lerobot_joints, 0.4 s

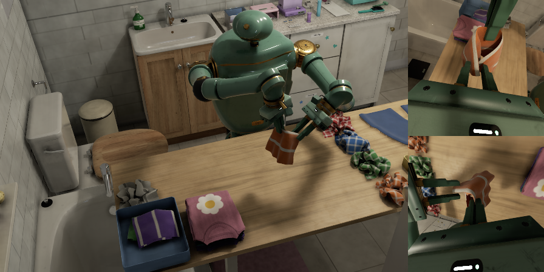R joints 121 15 -81 59 154 -129 73, 591 -81 323, -1 20 -98, 38 -90 -19, 2. L joints 84 9 -33 77 118 -112 5, 597 -14 284, 6 -76 -65, -100 -8 0, 26. Torso joints 240. Base. Camera 1690 -587 1243, -77 16 -62, 26 96 -7
{"right_j1.pos": 120.8, "right_j2.pos": 15.4, "right_j3.pos": -80.9, "right_j4.pos": 58.5, "right_j5.pos": 153.8, "right_j6.pos": -128.9, "right_j7.pos": 72.7, "right_grip.pos": 2, "left_j1.pos": 83.5, "left_j2.pos": 9.5, "left_j3.pos": -33.4, "left_j4.pos": 76.6, "left_j5.pos": 118.0, "left_j6.pos": -111.5, "left_j7.pos": 5.0, "left_grip.pos": 24, "t1.pos": 239.7, "forward.pos": 0.0, "left.pos": 0.0, "turn_left.pos": 0.0}

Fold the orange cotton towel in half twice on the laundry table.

{"right_j1.pos": 120.8, "right_j2.pos": 15.4, "right_j3.pos": -80.9, "right_j4.pos": 58.6, "right_j5.pos": 153.9, "right_j6.pos": -128.9, "right_j7.pos": 72.7, "right_grip.pos": 4, "left_j1.pos": 83.8, "left_j2.pos": 9.4, "left_j3.pos": -33.4, "left_j4.pos": 76.2, "left_j5.pos": 118.1, "left_j6.pos": -111.6, "left_j7.pos": 4.9, "left_grip.pos": 16, "t1.pos": 239.7, "forward.pos": 0.1, "left.pos": 0.0, "turn_left.pos": 0.0}
